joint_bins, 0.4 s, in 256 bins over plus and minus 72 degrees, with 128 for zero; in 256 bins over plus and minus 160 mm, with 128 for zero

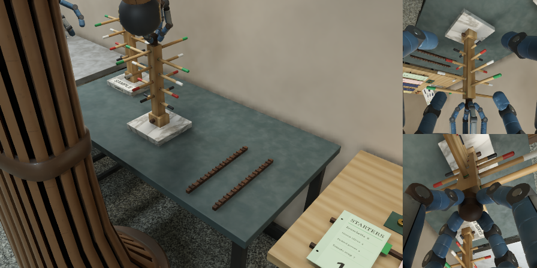R joints 10 4 -45 104 3 -107 -66, 479 16 1172, 0 0 -100, -20 98 0, 32, tips 0 -25 179, 26 0 178, 0 27 179, -26 0 178. L joints -49 -54 42 120 64 -58 -109, 333 324 1166, 24 -49 -84, 37 84 -39, 120, tips 0 70 179, 70 0 179, 0 -70 179, -69 0 179. Torso joints 842. Camera -573 -856 1657, 70 44 -56, 53 -84 1

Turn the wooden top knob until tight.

125 128 132 128 128 128 179 23 128 128 128 128 128 128 128 128 128 128 128 128 128 128 128 128 128 128 128 156 128 128 128 128 128 128 128 128 128 128 128 128 128
